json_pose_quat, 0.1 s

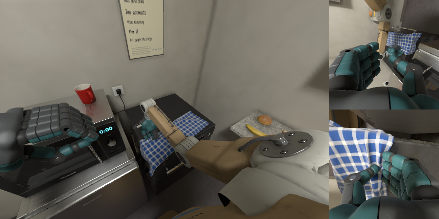R 584 -234 28, 1 0 -100, 99 10 1, 9, tips 0 -29 180, 43 6 184, 14 6 184, -14 6 184, -43 6 184. L 391 50 425, 8 -85 -51, -10 51 -86, 26, tips 0 27 180, 43 -24 183, 14 -24 183, -14 -24 183, -43 -24 183. Head -31 39. Camera 93 -44 690, 66 -41 -63, -52 -85 0
{"right": {"position": [0.584, -0.234, 0.028], "rotation": [0.003, 0.670, 0.743, 0.004], "gripper": 0.009, "thumb": [0.000, -0.029, 0.180], "index": [0.043, 0.006, 0.184], "middle": [0.014, 0.006, 0.184], "ring": [-0.014, 0.006, 0.184], "little": [-0.043, 0.006, 0.184]}, "left": {"position": [0.391, 0.050, 0.425], "rotation": [0.012, -0.061, 0.868, -0.493], "gripper": 0.026, "thumb": [0.000, 0.027, 0.180], "index": [0.043, -0.024, 0.183], "middle": [0.014, -0.024, 0.183], "ring": [-0.014, -0.024, 0.183], "little": [-0.043, -0.024, 0.183]}, "head": [-0.549, 0.681]}

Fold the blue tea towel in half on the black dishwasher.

{"right": {"position": [0.583, -0.235, 0.024], "rotation": [0.004, 0.670, 0.742, 0.005], "gripper": 0.000, "thumb": [0.000, -0.016, 0.176], "index": [0.043, 0.002, 0.181], "middle": [0.014, 0.002, 0.181], "ring": [-0.014, 0.002, 0.181], "little": [-0.043, 0.002, 0.181]}, "left": {"rotation": [0.012, -0.061, 0.868, -0.492], "thumb": [0.000, 0.028, 0.180], "middle": [0.014, -0.025, 0.183], "ring": [-0.014, -0.025, 0.183]}, "head": [-0.548, 0.681]}
